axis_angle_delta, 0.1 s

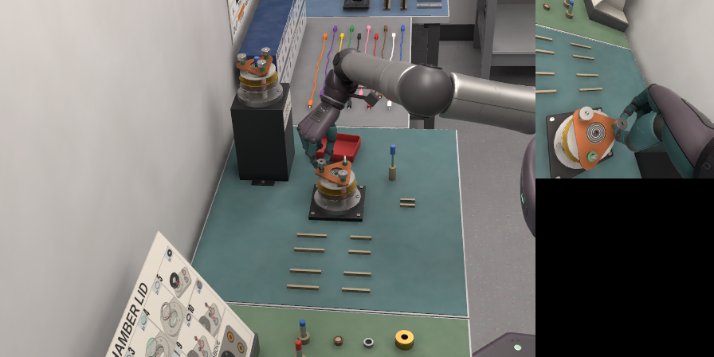R 608 -52 131, 0 0 -100, 62 79 0, 7, tips 16 31 124, 15 61 125, 7 45 62, -10 43 56, -22 42 51. Base. Camera 308 1378 1180, 23 -77 -60, -97 -23 -8

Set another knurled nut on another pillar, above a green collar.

position: 0.0 0.0 -0.4; gripper: 0.0; thumb: 0.2 1.2 -0.3; index: 0.2 -1.1 -0.4; middle: 0.0 0.0 0.1; ring: 0.0 -0.1 0.0; little: 0.0 0.0 0.0
base: 0.0 0.0 0.0
